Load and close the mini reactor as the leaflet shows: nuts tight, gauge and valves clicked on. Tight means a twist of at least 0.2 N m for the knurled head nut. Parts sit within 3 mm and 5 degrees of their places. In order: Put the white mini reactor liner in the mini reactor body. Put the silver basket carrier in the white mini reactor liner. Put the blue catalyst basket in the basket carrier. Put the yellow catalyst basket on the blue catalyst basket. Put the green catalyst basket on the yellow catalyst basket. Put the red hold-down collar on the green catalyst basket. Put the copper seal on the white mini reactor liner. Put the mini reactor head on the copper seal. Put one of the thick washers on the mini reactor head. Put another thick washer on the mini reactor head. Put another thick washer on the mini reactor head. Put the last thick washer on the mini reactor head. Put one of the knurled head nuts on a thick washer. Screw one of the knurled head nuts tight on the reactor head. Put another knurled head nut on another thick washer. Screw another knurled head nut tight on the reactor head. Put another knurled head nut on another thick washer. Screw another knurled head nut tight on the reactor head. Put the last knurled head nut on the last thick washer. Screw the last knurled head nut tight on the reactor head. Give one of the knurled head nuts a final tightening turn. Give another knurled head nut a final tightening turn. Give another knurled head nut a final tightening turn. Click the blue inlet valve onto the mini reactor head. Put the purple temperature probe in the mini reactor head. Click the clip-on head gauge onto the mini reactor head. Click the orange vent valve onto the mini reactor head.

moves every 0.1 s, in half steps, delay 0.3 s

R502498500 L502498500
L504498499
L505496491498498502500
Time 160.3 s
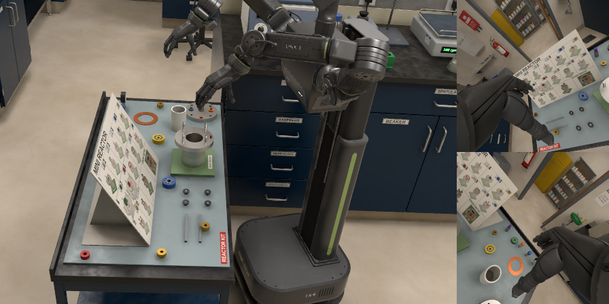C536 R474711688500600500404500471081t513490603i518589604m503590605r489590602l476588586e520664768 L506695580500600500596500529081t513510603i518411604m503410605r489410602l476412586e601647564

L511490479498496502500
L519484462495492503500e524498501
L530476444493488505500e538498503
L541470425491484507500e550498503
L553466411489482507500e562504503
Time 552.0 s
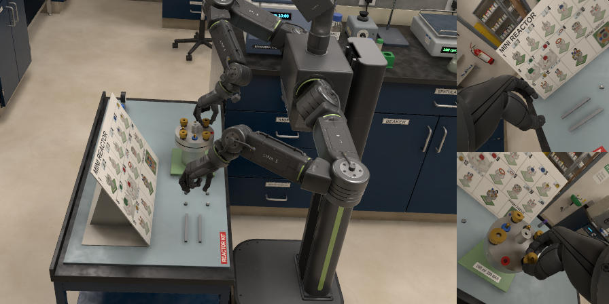C536 R500749639501600499400501509017t513524604i520552605m505556605r492536547l482535543e503667703 L497740538500600500600500505033t512483604i520438606m505438605r492466555l482467550e588702507

R507498505502642500500t500512496i499494498m500491497e530478404
R507498505500606500500t499505499i499498499m500497499e525484433
R508498503500558498500t499500500i500501500m500501500
R508498501500488498500t499499500m500502500e495506507
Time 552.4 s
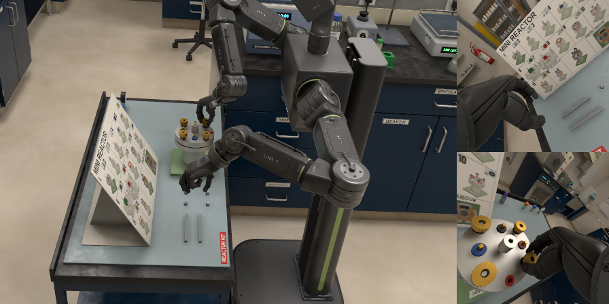C536 R499749640499600500436500577017t515524604i520553605m505555605r492536547l482535543e508655678 L497740538500600500600500505033t512483604i520438606m505438605r492466555l482467550e588702507

R506498501502428498500t499499500i500501500m500502500e486510536
R504498502500386500500t499498500i500501500m500502500e497492543
R504498500500366500500t499496500i499505500m500504500r500500501l500500501
R506498499500358500500t498495500i499507500m500503500l500498502
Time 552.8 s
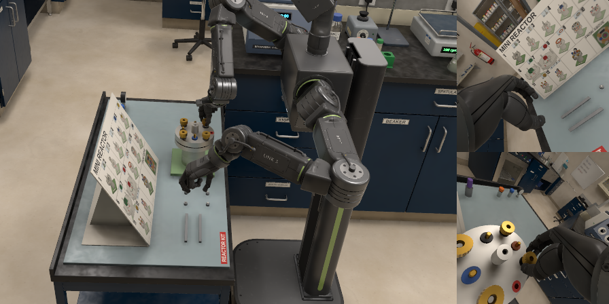C536 R500749640499600500459500591021t515522604i521555606m505557605r492536547l482535543e511653671 L497740538500600500600500505033t512483604i520438606m505438605r492466555l482467550e588702507

R506500499502356500500i499505500r500498505l500499502e496492593
R506498499502356500500t499499500i500501500r500499503l501499504e482528635
R504498502500356500500
R504498502500356500500r500500502l500500503e498550667
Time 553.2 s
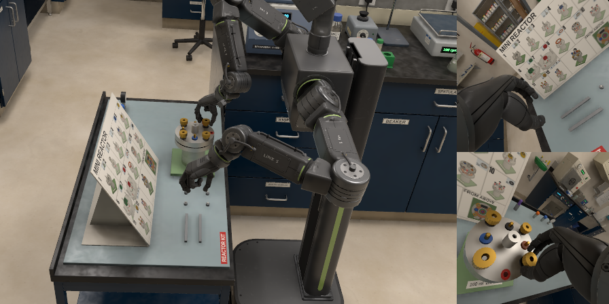C536 R500749640500600500409500542031t513518604i520561606m505561605r492536548l482534545e511651679 L497740538500600500600500505033t512483604i520438606m505438605r492466555l482467550e588702507

R504498502500356500500e511564672
R504498502500356502500e520572661
R502500504498360500500r500500502l500500501e526556626
R500498504496388502500e522528576
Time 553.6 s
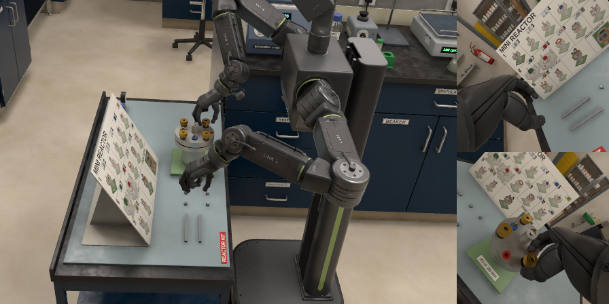C536 R500749639501600501406501465031t513517604i520561606m505561605r492534552l482534548e509655701 L497740538500600500600500505033t512483604i520438606m505438605r492466555l482467550e588702507

R498496502494422503500r500500502l501499501
R498496500496450500500e510480499
R500498498498464500500
R502500500498468498500
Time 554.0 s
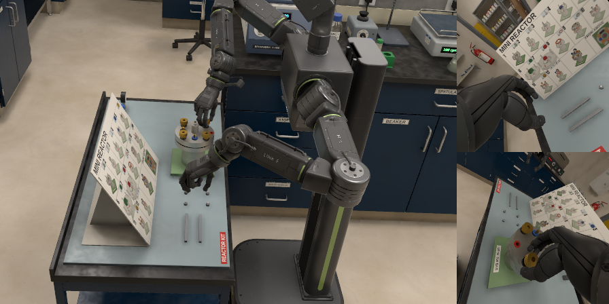C536 R501749640500600502453502412031t513517604i520561606m505561605r492534554l482534549e512664722 L497740538500600500600500505033t512483604i520438606m505438605r492466555l482467550e588702507

R502500502498470500500
R498498502500472502500e508444445
R498498502500472502500
R500498500500472500500
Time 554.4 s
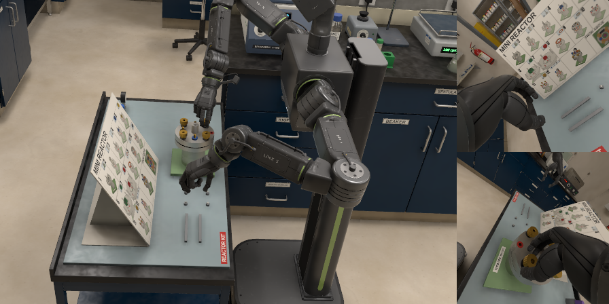C536 R501749639500600501474501404031t513517604i520561606m505561605r492534555l482533550e514659721 L497740538500600500600500505033t512483604i520438606m505438605r492466555l482467550e588702507

R502500500500456500500
R502500504500426498500
R503500508500396498500i500495500m500496500
R503498508500374498500i500494500m500495500
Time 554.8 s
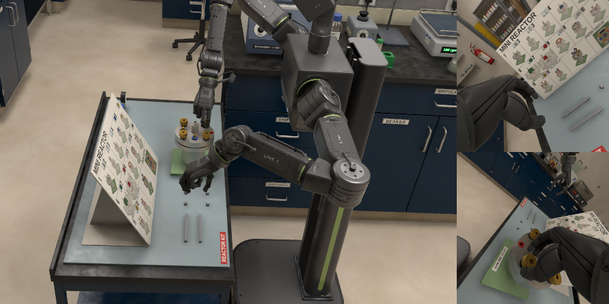C536 R500749639499600501489501401032t513516605i520561606m505561605r492534555l482533550e514654716 L497740538500600500600500505033t512483604i520438606m505438605r492466555l482467550e588702507

R504496504498374498500i500494500m500495500
R506496501496408498500i500493500m500495500
Ri500494500m500495500
Ri500493500m500495500
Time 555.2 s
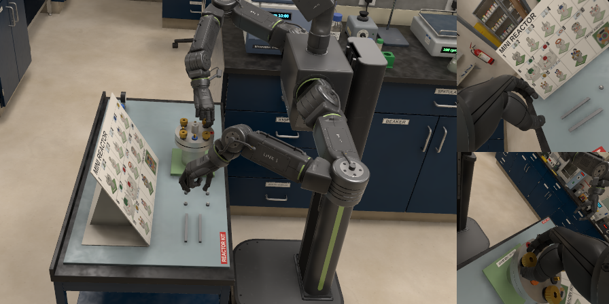C536 R500749640499600502542502409027t513517605i520556606m505557605r492534555l482533550e509678726 L497740538500600500600500505033t512483604i520438606m505438605r492466555l482467550e588702507

R502498504i500498499m500495500
Rm500495500
Rt500508499i499494498m500498499
Rt501514497i498490497m500495496r500500498l500500498
